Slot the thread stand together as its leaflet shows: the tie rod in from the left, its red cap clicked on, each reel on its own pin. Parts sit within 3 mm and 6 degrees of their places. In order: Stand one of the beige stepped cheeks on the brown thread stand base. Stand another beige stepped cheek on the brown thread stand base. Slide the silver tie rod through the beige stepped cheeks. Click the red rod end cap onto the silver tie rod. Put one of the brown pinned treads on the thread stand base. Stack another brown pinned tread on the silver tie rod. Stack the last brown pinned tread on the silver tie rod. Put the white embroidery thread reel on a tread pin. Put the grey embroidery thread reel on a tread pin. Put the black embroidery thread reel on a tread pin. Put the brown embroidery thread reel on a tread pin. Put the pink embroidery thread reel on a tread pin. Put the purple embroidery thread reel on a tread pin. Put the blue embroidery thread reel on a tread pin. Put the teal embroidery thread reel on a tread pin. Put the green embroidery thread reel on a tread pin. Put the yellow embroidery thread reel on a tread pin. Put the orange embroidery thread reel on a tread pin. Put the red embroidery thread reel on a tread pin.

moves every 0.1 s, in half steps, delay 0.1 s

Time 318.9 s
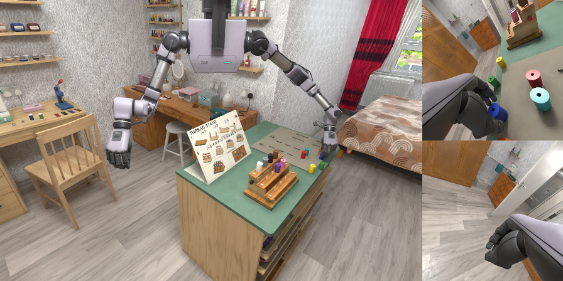C530 R420626420500600500498500400004t515537625i521556625m505555625r488557622l470557609e418605521 L675681530499600500522500597038t515480625i523427626m505426626r489460566l473463559e633576578

hold
hold
Lt500496500i500503500m500503500
Lt500492500i499507500m500506500
Lm500506500
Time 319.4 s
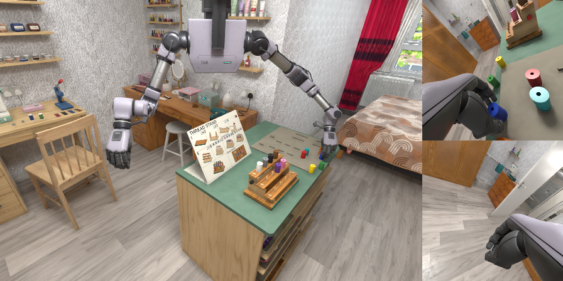C530 R420626420500600500498500400004t515537625i521556625m505555625r488557622l470557609e418605521 L675681530500600500522500597037t515479625i523427626m505427626r489460566l473463559e632576578

Lt500498499i500503499m500503499
L500498500t501494498i500504499m500503499r500500499
L500488500t501490497i500506498m500505498r500500497l500500498
L500476500t501488498i499506499m500505499
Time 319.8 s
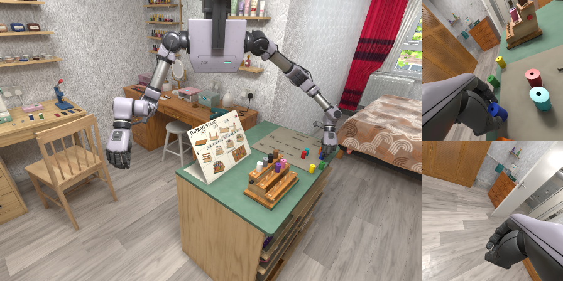C530 R420626420500600500498500400004t515537625i521556625m505555625r488557622l470557609e418605521 L675681530500600500522500597024t515472624i522433625m505433625r489460566l473463559e632576578

L502460500t501491498r500500497l500500497
L502448500r500500497
L500450500r500500497l500500498
L498462500t501493499i500505499r500500497l500500498
